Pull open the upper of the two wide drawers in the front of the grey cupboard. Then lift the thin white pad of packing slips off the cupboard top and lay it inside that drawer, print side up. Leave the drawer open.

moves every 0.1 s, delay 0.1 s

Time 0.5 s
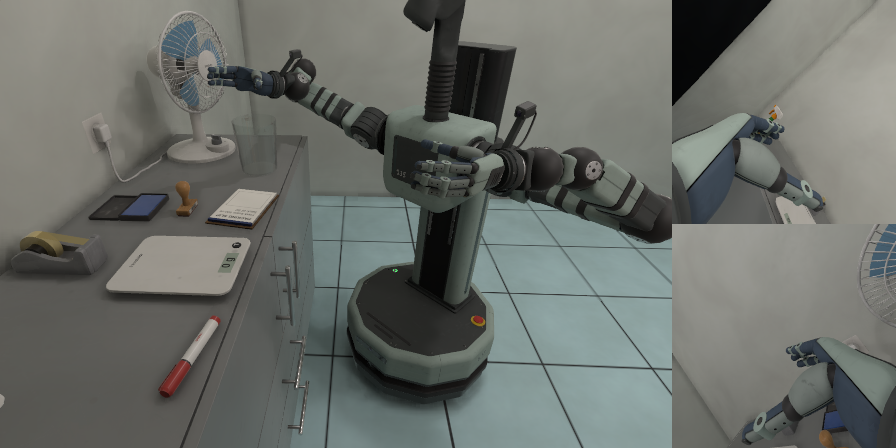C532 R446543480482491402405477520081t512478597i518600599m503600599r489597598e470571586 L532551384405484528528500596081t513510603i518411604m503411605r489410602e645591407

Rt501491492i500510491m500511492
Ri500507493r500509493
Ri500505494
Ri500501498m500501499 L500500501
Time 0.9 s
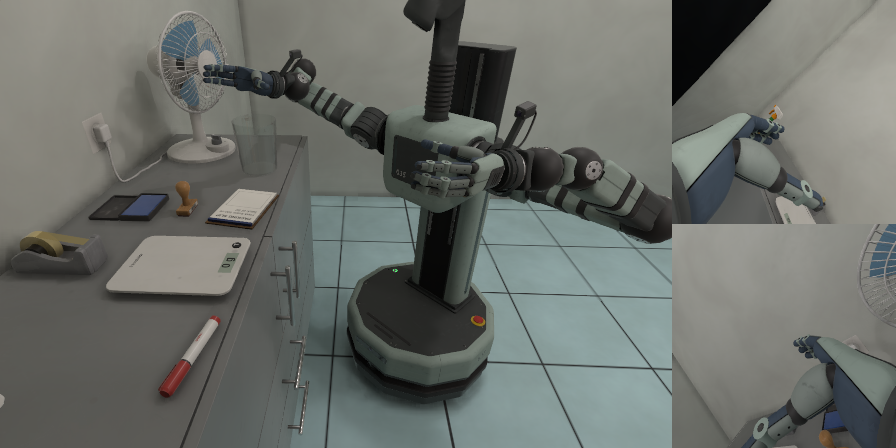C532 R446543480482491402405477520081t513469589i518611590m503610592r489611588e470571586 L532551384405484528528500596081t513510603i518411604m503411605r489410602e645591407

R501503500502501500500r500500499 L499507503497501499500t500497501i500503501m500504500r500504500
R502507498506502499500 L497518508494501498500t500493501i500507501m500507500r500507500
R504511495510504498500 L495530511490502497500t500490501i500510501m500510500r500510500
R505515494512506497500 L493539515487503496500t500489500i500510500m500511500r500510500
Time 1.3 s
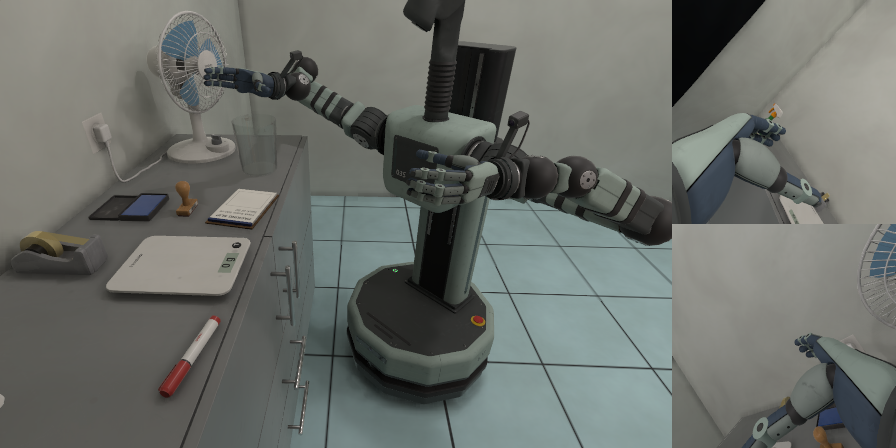C532 R446547479479500402405477521081t513469589i518610590m503611591r489611588e470566583 L531559387405489531530508595073t513503605i518419606m503418605r490417602e647594408

R505517494514506497500 L492544516486503496500t500490500i500510500m500511500r500511500
R505518494515506497500 L491545517485503496500t500499500i500500499m500501500r500506500
R505518494515507497500 L491545517484504495500t500488500i500507500m500504500r500506500
R505518494515507497500e512466475 L492545517485504495500t500498500i500501500m500502500r500501500
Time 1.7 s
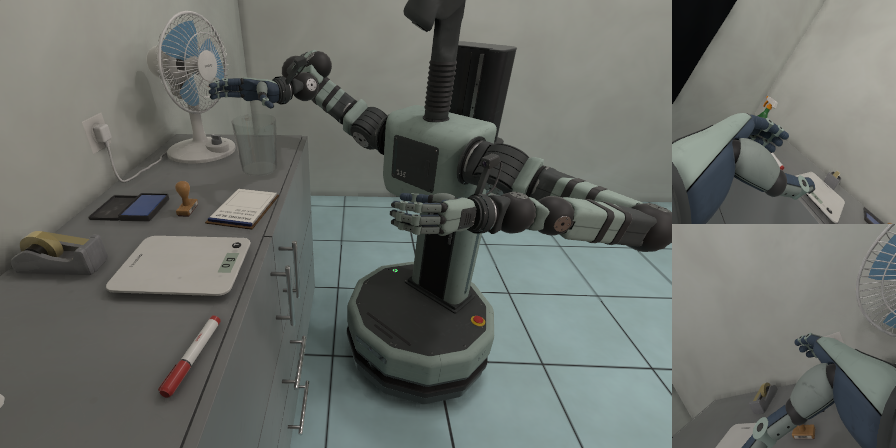C532 R448556476470522407406477525081t513469589i518610590m503611591r489611587e473553573 L527579394407503536536527590057t513495605i518426605m503425605r490427602e649598410

R505518493515506497500e517466476 L492546518485503495500t500497500i500504500m500505500r500502500
R505518493515506497500e520467476 L491545518484503496500t500491499i500507500m500504500
R505518493515506497500e522469474 L490546518484504495500t501477496i500514499m500507499
R504518493515507498500e522472472 L490546517485503495500t500499500i500501500m500501500r500501500
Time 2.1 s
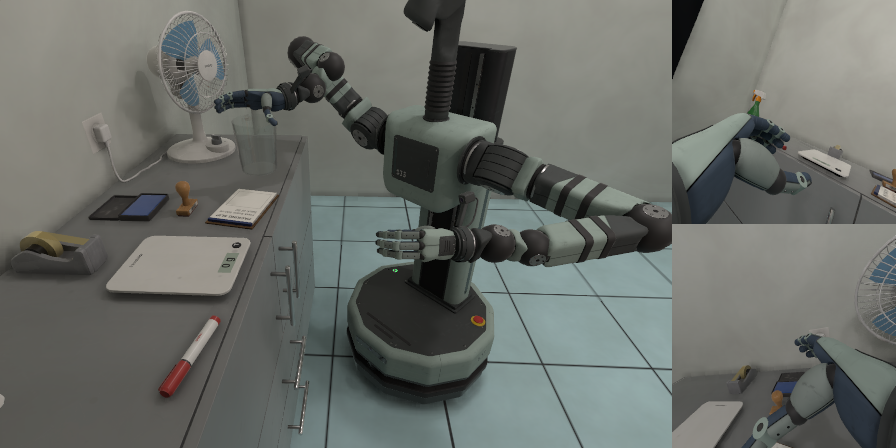C532 R450564473464543418407475528081t513469589i518610590m503611591r489611587e481538563 L523600402410518539543543579036t513482604i518436605m503431605r490429602e645597408

R504518493516507497500e522476470 L491545518485503495500t500509500i500495500
R505519493516506497500e520480469 L491545518485504495500t499513501
R505519493515506497500e520482468 L490545519484504496500
R505519493515506497500e522485467 L490546519484503496500
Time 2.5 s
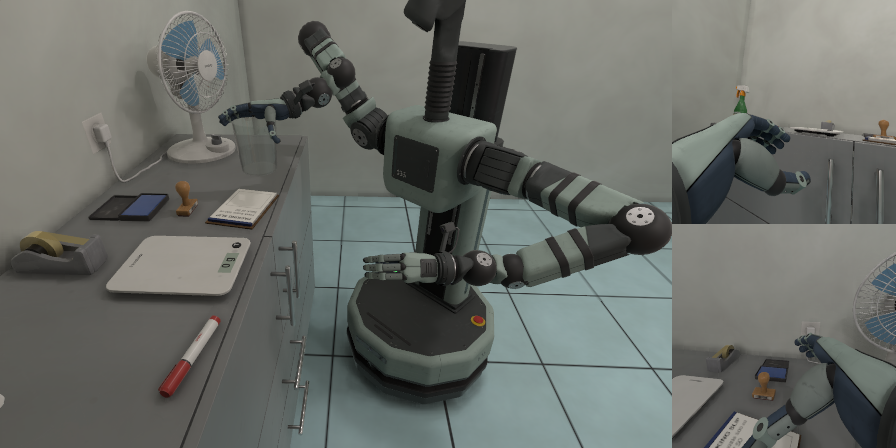C532 R451573470458562434409472531081t513469589i518610590m503611591r489611587e490529549 L519621410413533537550557565047t512490604i518431605m503431605r490430602e632592399

R505519493515506497500e523488467 L491546518485503495500t500501500
R504517494514506497500e522491469 L491544518485503495500
R503514495511505498500e519493472 L490545519484503496500
R502511496508504498500e515496478 L490545519485503496500
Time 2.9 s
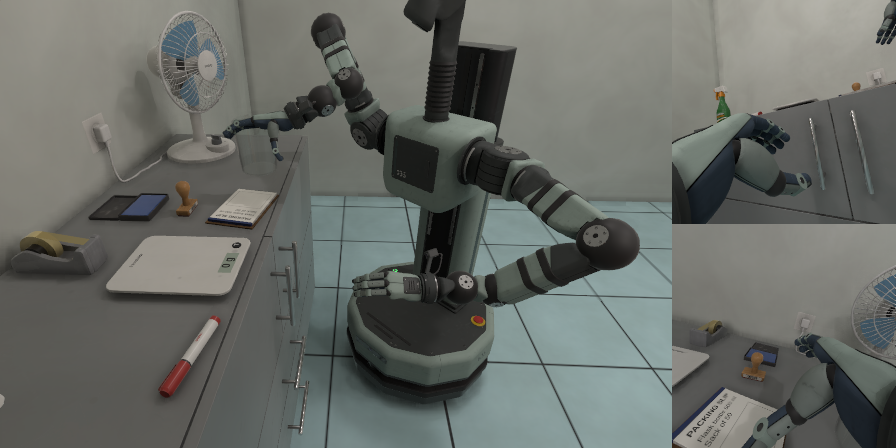C532 R453582468456576452411469532081t513469589i518610590m503611591r489611587e500525536 L515642417418547532557567548047t512491604i518431605m503431605r490430602e614598393

R502507498505502499500 L490545519485503495500
L489546518484503495500
R500500502501500500500 L488545516485504495500
L487545515485504495500
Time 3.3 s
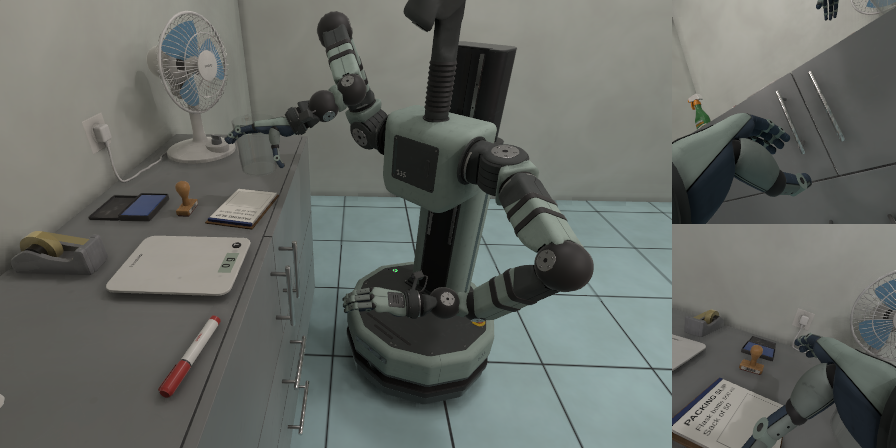C532 R453584467456579457411468533081t513469589i518610590m503611591r489611587e502524532 L510663424423559524564572529048t512491604i518431605m503431605r490430602e599609393

R500499501 L485545513484503495500
L483546511484503495500e475527511
L481544507485503495500e476526513
L480543505486503495500
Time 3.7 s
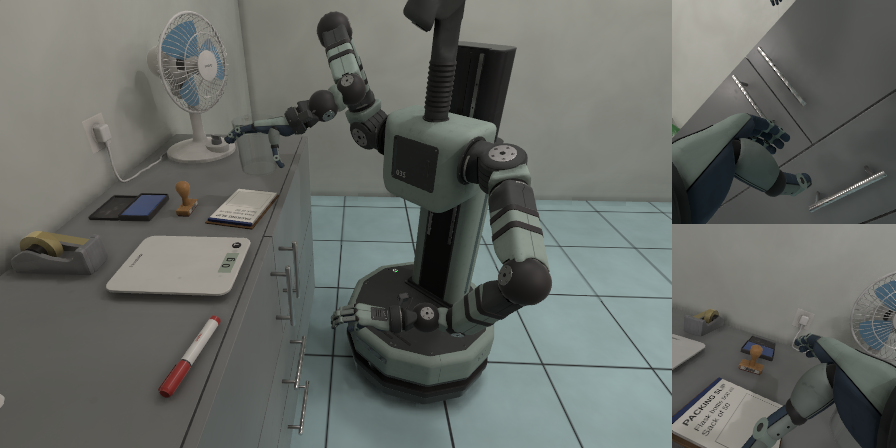C532 R453584467456579457411468532081t513469589i518610590m503611591r489611587e502524532 L503683428428568513570571508048t512491604i518431605m503431605r490430602e587621398

L482535503488502496500
L486526502490501497500
L492515501494501498500
L497506501
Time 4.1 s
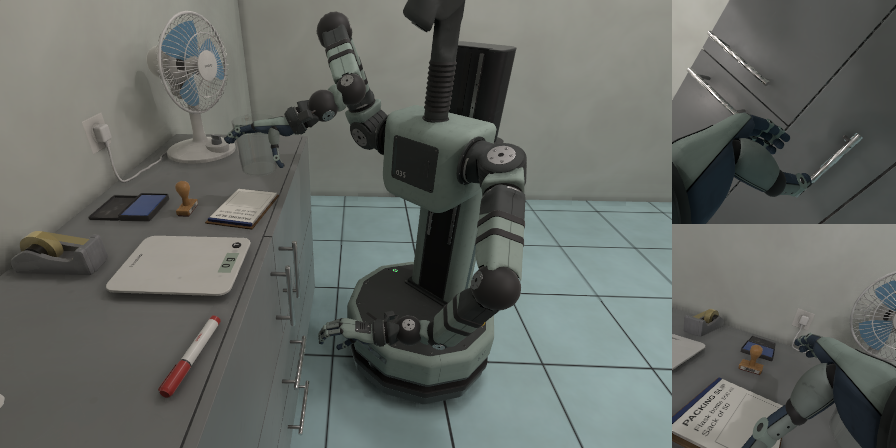C532 R453583467456579457411468532081t513469589i518610590m503611591r489611587e502524533 L497696429432573505573569496048t512491604i518431605m503431605r490430602e579627403

hold
hold
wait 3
R500499502
L501499500499500500500
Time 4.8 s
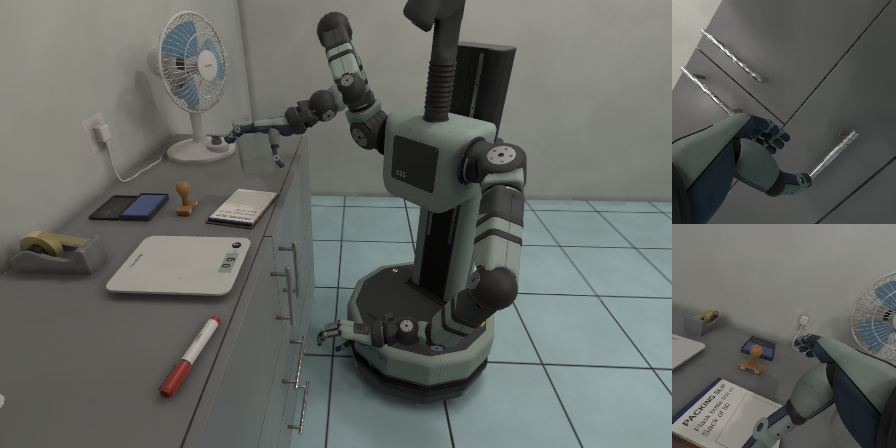C532 R453583467456579457411468532081t513469589i518610590m503611591r489611587e502524533 L497696429432573505573568496048t512491604i518431605m503431605r490430602e579627403

hold
hold
L500499501
R501502501 L500501501
R501507501e500508499 L500507501e500508500
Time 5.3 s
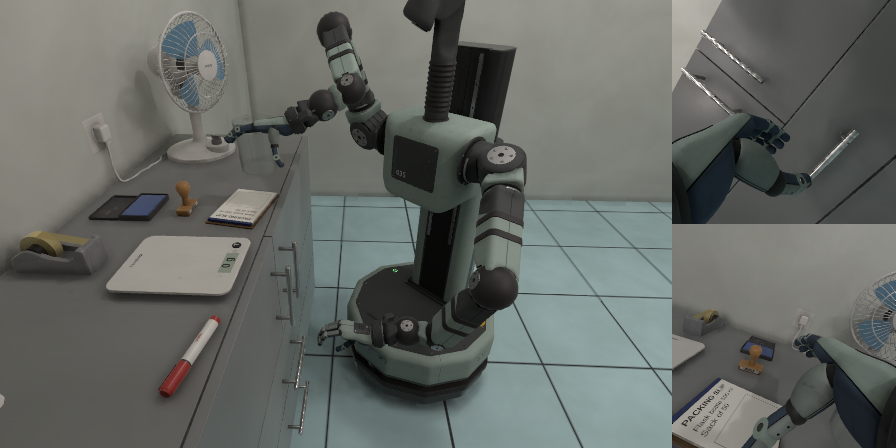C532 R453584467456579457411468533081t513469589i518610590m503611591r489611587e502524533 L497696429432573504573568495048t512491604i518431605m503431605r490430602e579627403

R500511501e500513499 L500511501e501513500
R500510500e500512500 L500510500e501511499
Le500504500
hold
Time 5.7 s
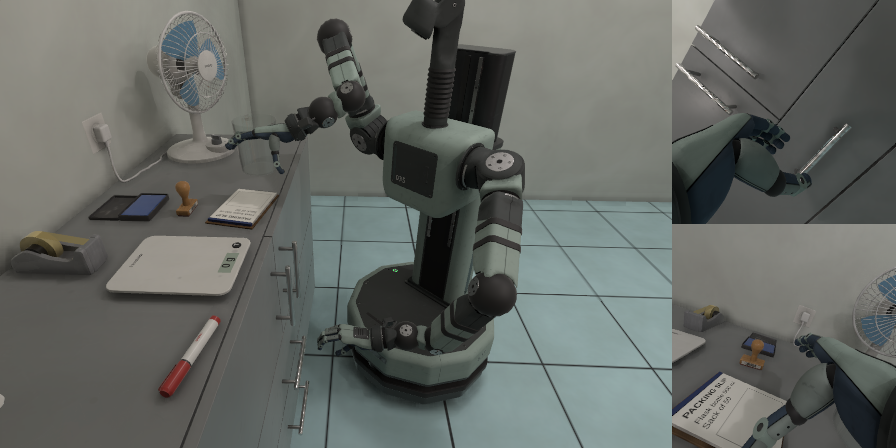C532 R453587467456579457411468532081t513469589i518610590m503611591r489611587e502528533 L497700429432573504573568495048t512491604i518431605m503431605r490430602e579631403

hold
hold
hold
L489505502
L477510503
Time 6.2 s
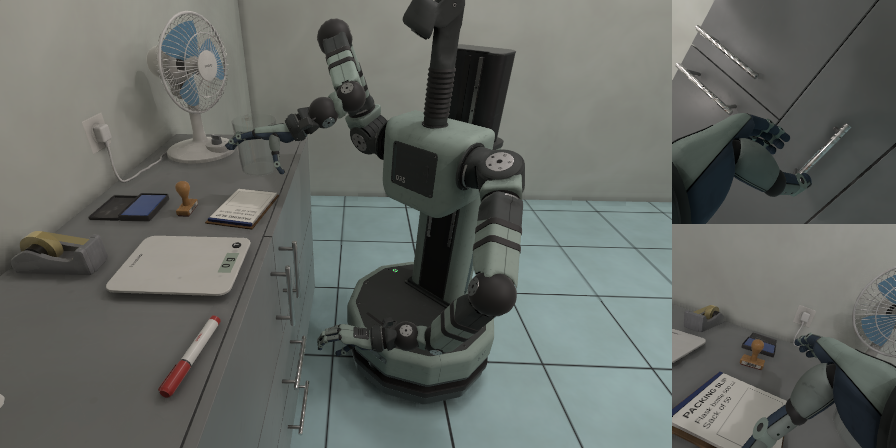C532 R453587467456579457411468532081t513469589i518610590m503611591r489611587e502528533 L496700429432573504573568495048t512491604i518431605m503431605r490430602e578632404

L471513503
L471515502
L475516502500499500500
L479515502
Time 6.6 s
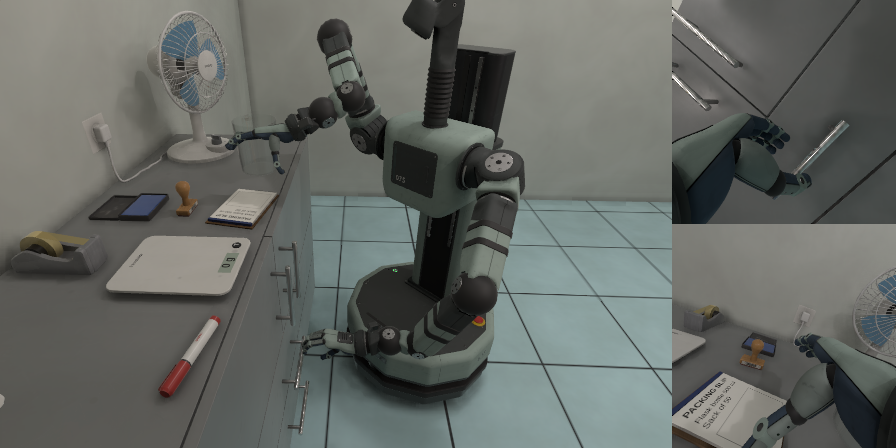C532 R453588467456579457411468532081t513469589i518610590m503611591r489611587e502528533 L484707430432573504573568495048t512491604i518431605m503431605r490430602e570639412

L483514502
L487513501
L493507501
L498502501500500500500
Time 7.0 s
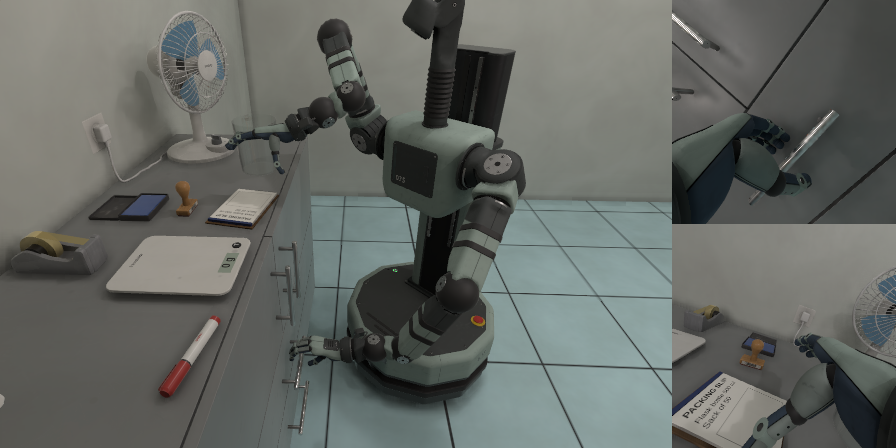C532 R453588467456579457411468532081t513469589i518610590m503611591r489611587e502528533 L477713431432573504573568496048t512491604i518431605m503431605r490430602e567644419

hold
hold
Lt500498500i500502500m500502500r500502500
Lt500495500i500505500m500505500r500505500
Lt500495500i500505500m500505500r500505500
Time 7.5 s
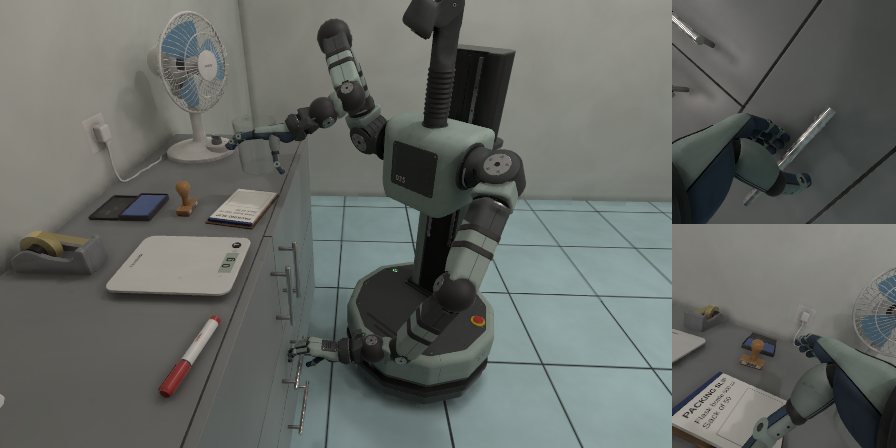C532 R453588467456579457411468532081t513469589i518610590m503611591r489611587e502528533 L477713431432573504573568496044t512489604i518433605m503433605r490432602e567644419

Lt500495500i500505500m500505500r500505500
Lt500496500i500505500m500505500r500505500
Lt500496500i500505500m500505500r500505500
Lt500496500i500505500m500505500r500505500
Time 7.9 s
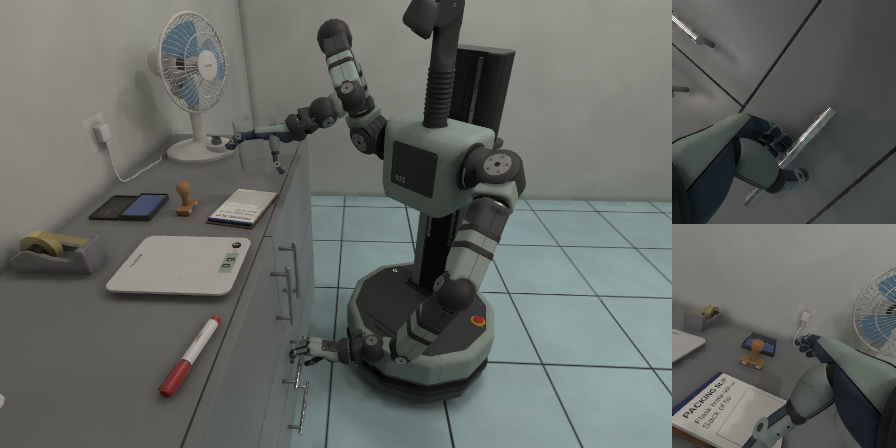C532 R453588467456579457411468532081t513469589i518610590m503611591r489611587e502528533 L477713431432573504573568496031t513483604i518440605m503440605r490439602e567644419

Lt500496500i500505500m500505500r500505500
Lt500496500i500505500m500505500r500505500
Lt500496500i500505500m500505500r500505500
Lt500496500i500505500m500505500r500505500
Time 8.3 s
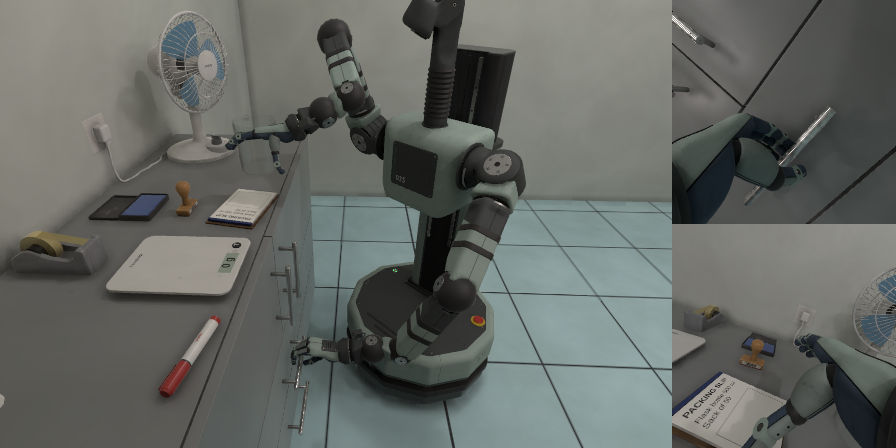C532 R453588467456579457411468532081t513469589i518610590m503611591r489611587e502528533 L477713431432573504573568496021t513479604i518445605m504445605r490444602e567644419

Lt500496500i500505500m500505500r500505500
Lt500496500i500505500m500505500r500505500
Lt500496500i500505500m500505500r500505500
Lt500496500i500505500m500506500r500505500
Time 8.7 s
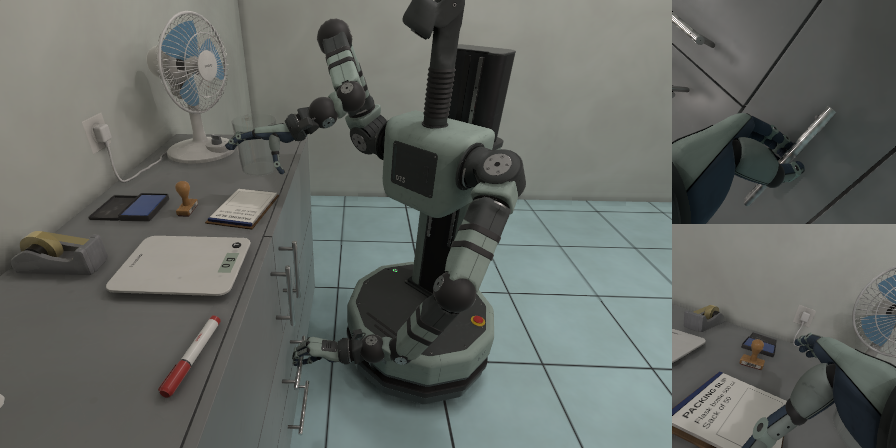C532 R453588467456579457411468532081t513469589i518610590m503611591r489611587e502528533 L477713431432573504573568496011t513474604i518451606m504451606r490450603e567644419

Lt500495500i500505500m500501500r500500499
Lt500495500i500500499r500499499
Lt500499500i500503499m500503499r500501499
Lt501487495i499511496m500508497
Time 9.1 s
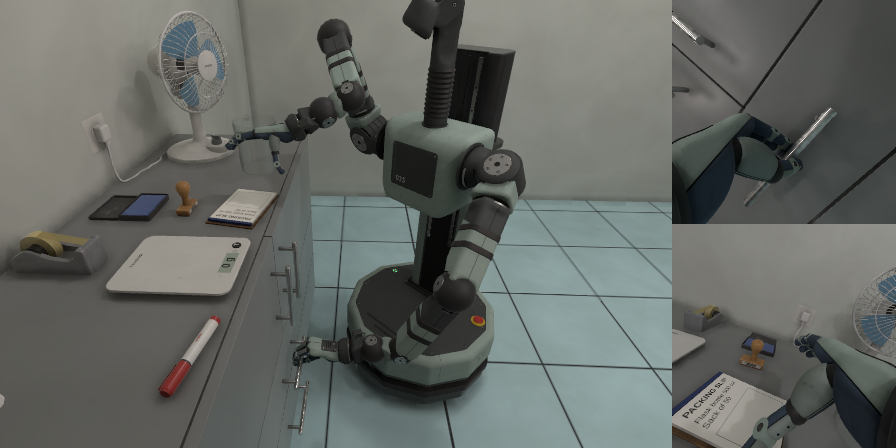C532 R453588467456579457411468532081t513469589i518610590m503611591r489611587e502528533 L477713431432573504573568496007t513471605i518452606m503452606r489450602e567644419

Lt503475488i499519492m501512495r501504499
L503500500t505467481i498523488m501513493r501506498
R500502500503500497500e503500499 L512499499
R499505499506500494500e505499497 L524498498500500499500i500523488m500512493r500506498
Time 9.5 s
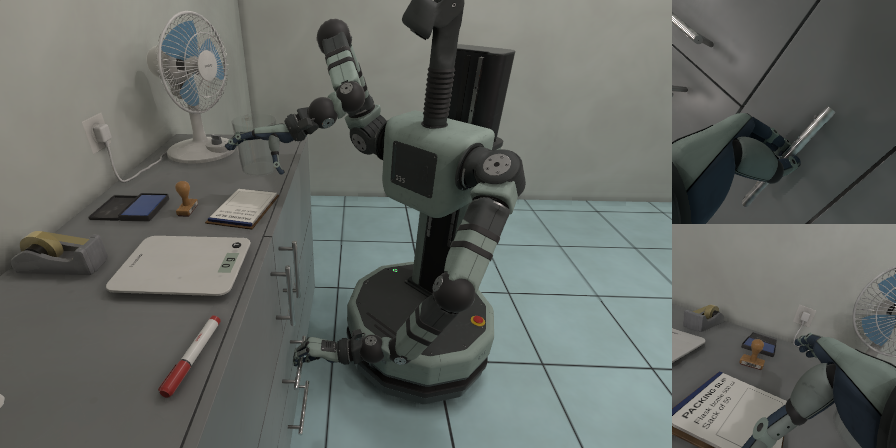C532 R452589467459582460410470532081t513469589i518610590m503611591r489611587e503528533 L478714431432573504573568496001t513467603i518453606m505453606r490450603e567645419

R499507498507500493500e501500494 L537498498500500498500i499523488r500505498
R500508497508500492500 L549498498500500498500t504470482
R500509497509500491500 L554497497500500498500i498524488
R498509497509500492500 L549497497500500498500
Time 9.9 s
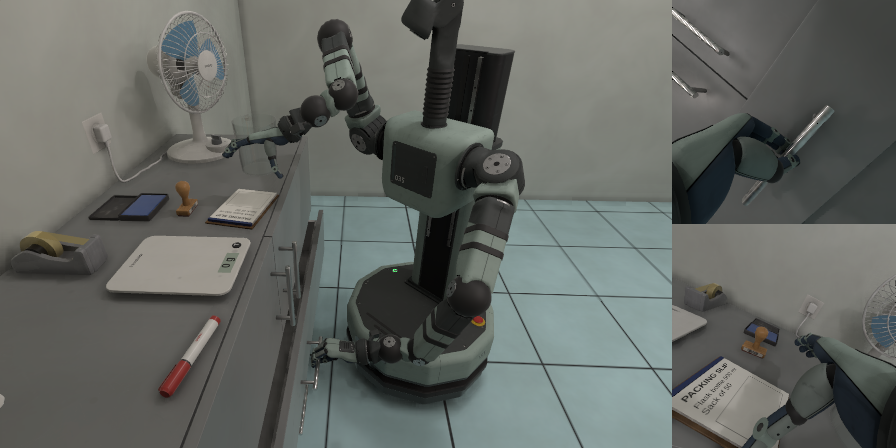C532 R452593466469590470407478528081t513469589i518610590m503611591r489611587e502529530 L497714429435576504576565495000t513467603i518455605m506455605r489451602e576641411

R495510498509500492500 L544497498500500498500i499521489m498510494
R495510498509500491500e499504487 L543497498500500498500
R496509498509500491500e504503485 L545498498500500498500
R498509497509500492500e503505484 L547498498500500498500e528493489
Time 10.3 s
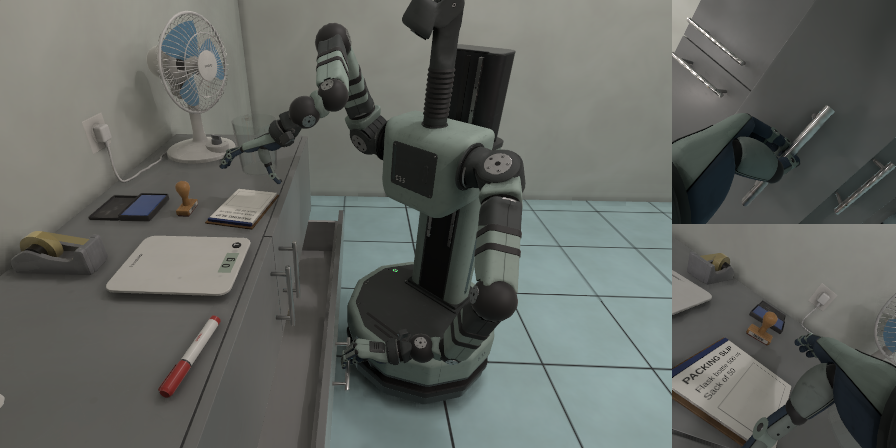C532 R450597465481596482405486526081t513469589i518610590m503611591r489611587e502530525 L513714429437577504577563495000t513467603i517455605m504455605r489451602e586638405

R498509497508500492500e498507483 L547498498500500497500e529493490
R497510498508500492500 L547498498500500497500e529493492
R496511498508500492500 L546498498500500498500e534493495
R497513498507500493500 L546498498500500498500e535493496
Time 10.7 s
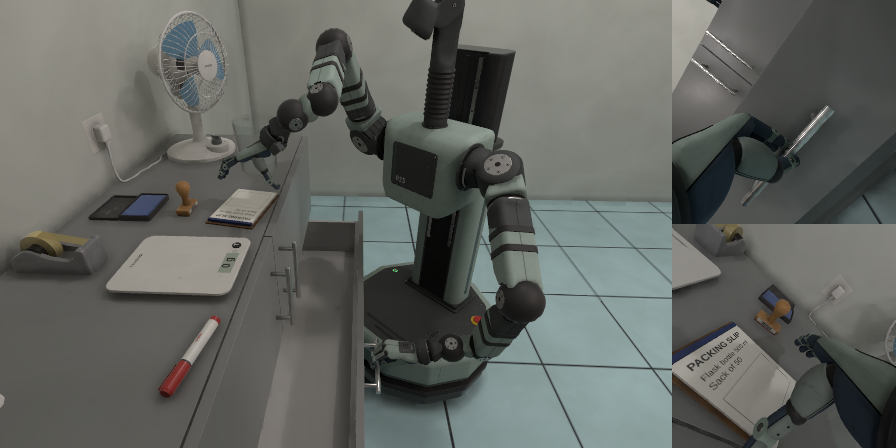C532 R449602464493600495403494525081t513469589i518610590m503611591r489611587e501533518 L532714427440580504580560495000t513467603i517455605m504455605r489451602e599635402

R498515499505500495500 L543498498500500498500e534493498
R499517500503500497500 L539498498500500498500e531493499
R500516501 L532498499500500498500e526493500
R500515501 L523498499e521494501
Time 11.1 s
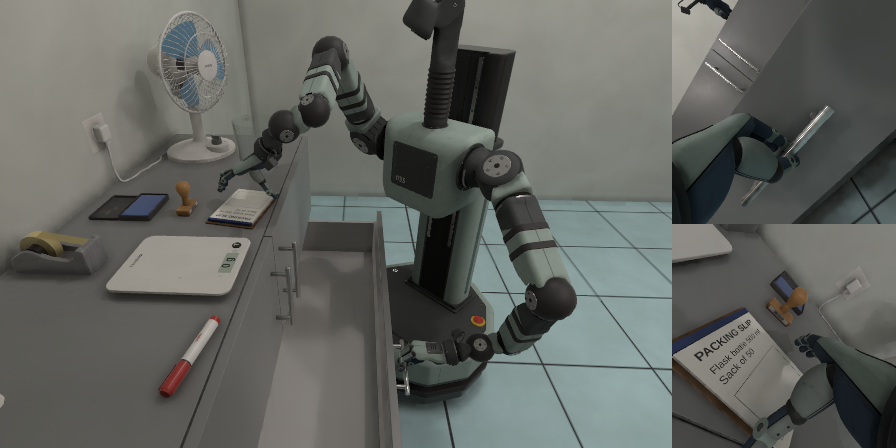C532 R449609463498600500403498525081t513469589i518610590m503611591r489611587e499537513 L548714426442582504582558495000t513467603i517455605m504456605r489451602e611633402

R500509501500500500500 L513497500e513497501
hold
Lt505469481m500509496
hold
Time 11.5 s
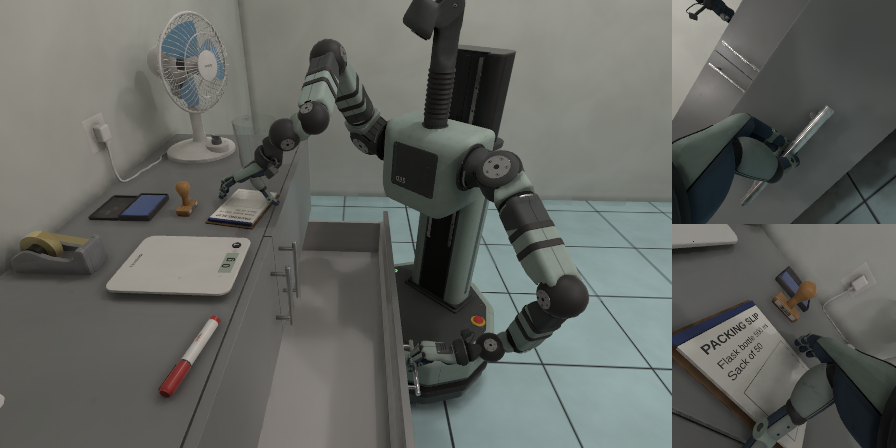C532 R449612463498600500403498525081t513469589i518610590m503611591r489611587e498537513 L552714426443582504582558495000t513467603i517455605m503456605r489452602e614632402

R500499502
hold
R500499502
R500499502
Lm502509495r500503499
hold
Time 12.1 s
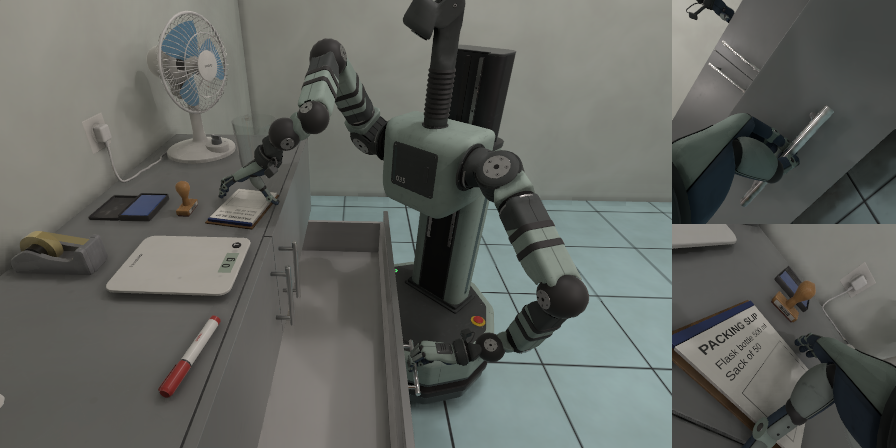C532 R448612464498600500403498525081t513469589i518610590m503611591r489611587e498537513 L552714426443582504582557495000t513466603i517455605m503456605r489452602e614632402

hold
Rt500503503i500496503m500496503r500497503 Lt502483493i500511496m500505498r500502499
Rt500507506i500492506m500492506r500493506 L501496500t499500500i500501500m499500500r501500500
Rt500510508i500490508m500490508r500490508 Lt500501500i499500500m499500500r500499500
